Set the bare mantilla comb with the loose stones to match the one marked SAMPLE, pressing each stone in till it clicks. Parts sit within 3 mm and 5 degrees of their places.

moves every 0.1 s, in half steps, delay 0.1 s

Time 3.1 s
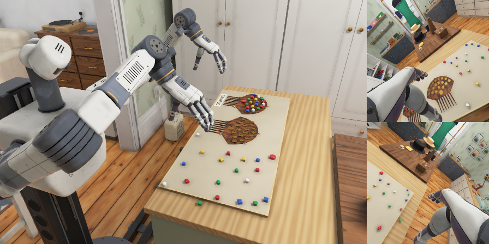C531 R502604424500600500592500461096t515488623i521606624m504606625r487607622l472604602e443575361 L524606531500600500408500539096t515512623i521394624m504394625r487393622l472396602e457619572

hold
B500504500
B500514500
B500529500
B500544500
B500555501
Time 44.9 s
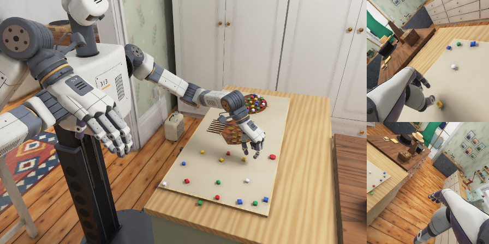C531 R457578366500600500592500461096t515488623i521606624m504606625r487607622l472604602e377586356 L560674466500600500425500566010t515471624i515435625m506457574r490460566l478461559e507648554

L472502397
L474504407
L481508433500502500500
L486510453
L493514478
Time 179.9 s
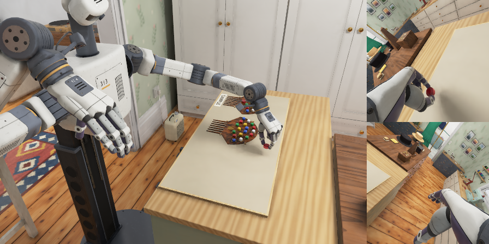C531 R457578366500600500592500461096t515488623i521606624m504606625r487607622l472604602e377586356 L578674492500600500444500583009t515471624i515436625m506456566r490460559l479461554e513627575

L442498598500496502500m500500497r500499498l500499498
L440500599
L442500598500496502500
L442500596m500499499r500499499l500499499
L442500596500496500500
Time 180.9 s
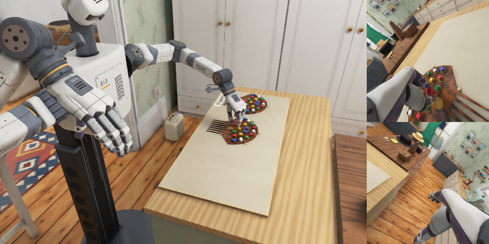C531 R457578366500600500592500461096t515488623i521606624m504606625r487607622l472604602e377586356 L553675534500600500440500580010t515471624i515436625m507455563r489457556l478458551e486609613

L489526520
L496520508
L500514500
hold
hold
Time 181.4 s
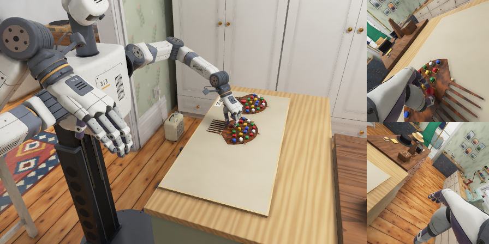C531 R457578366500600500592500461096t515488623i521606624m504606625r487607622l472604602e377586356 L552679537500600500439500580010t515471624i515436625m507455563r489457556l478458551e485608614

hold
L500504500
L498508500
L498510500
L500510500
L500512500
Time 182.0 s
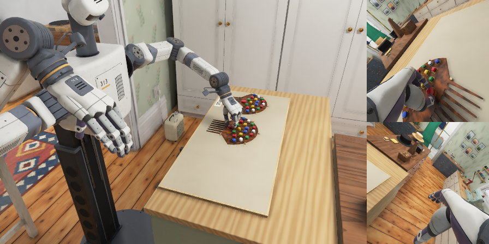C531 R457578366500600500592500461096t515488623i521606624m504606625r487607622l472604602e377586356 L552681537500600500439500580010t515471624i515436625m507455563r489457556l478458551e485608614

L500512500
L500510500
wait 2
L500504500t502490498i502509498
L500498502t500497499i500503499
L498484500t500501500i500499500
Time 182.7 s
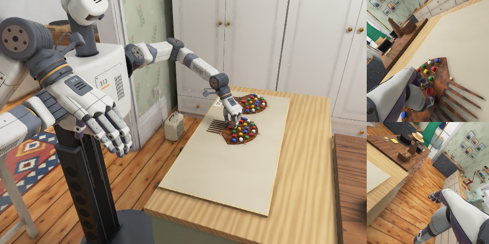C531 R457578366500600500592500461096t515488623i521606624m504606625r487607622l472604602e377586356 L552681537500600500439500580011t515472624i515435625m507455563r489457556l478458551e485609614

L498468500
L500444500t500502500i500498500
L500428502t500509500i500491500m500500502r500501502l500501501
L500406506t500521500i500479500m500500506r501503503l501503503
L503390516t501531501i500470501m500502507r500502506l501501504
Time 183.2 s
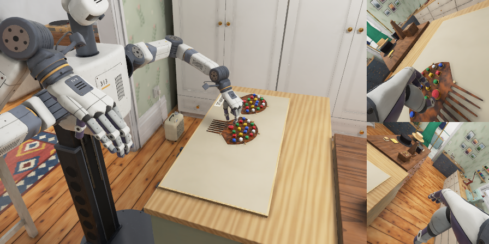C531 R457578366500600500592500461096t515488623i521606624m504606625r487607622l472604602e377586356 L551668537500600500439500579027t514482624i515424625m507456566r490459557l478459552e483604616

L503380534t501528500i500473500m500501507r500501504l500500505
L504384552t500519498i500482497m500500505l501501505
L505392568t500508498r500500502
L505398576m500500502r500500502l501501503
L505412574r500500502e465468515
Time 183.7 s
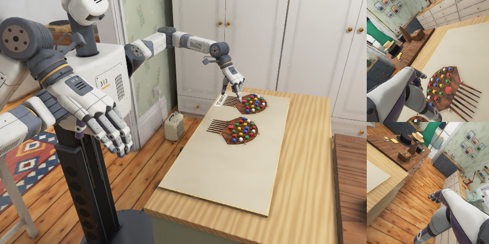C531 R457578366500600500592500461096t515488623i521606624m504606625r487607622l472604602e377586356 L552642549500600500439500579069t515512623i515398625m506456573r490460563l479461559e475592620

L505422564r500500502
L506440550r500500502
L503456536
L503478520
L500492508
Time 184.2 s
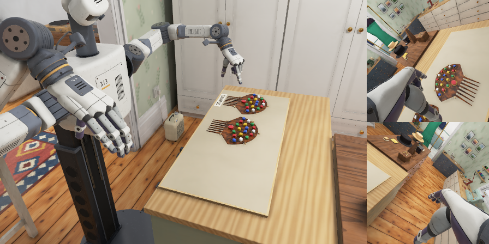C531 R457578366500600500592500461096t515488623i521606624m504606625r487607622l472604602e377586356 L553629560500600500439500579069t515512623i515398625m506457574r490460565l479461560e471589622

hold
hold
hold
hold
hold
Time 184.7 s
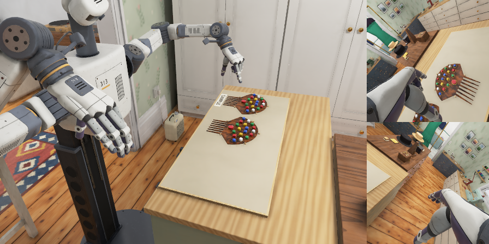C531 R457578366500600500592500461096t515488623i521606624m504606625r487607622l472604602e377586356 L553628560500600500439500580069t515512623i515398625m506457574r490460565l479461560e471589622

hold
hold
hold
hold
hold
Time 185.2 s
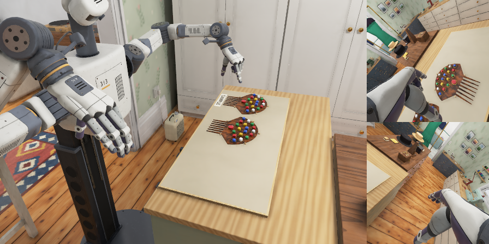C531 R457578366500600500592500461096t515488623i521606624m504606625r487607622l472604602e377586356 L553629560500600500439500580069t515512623i515398625m506457574r490460565l479461560e471589622

done
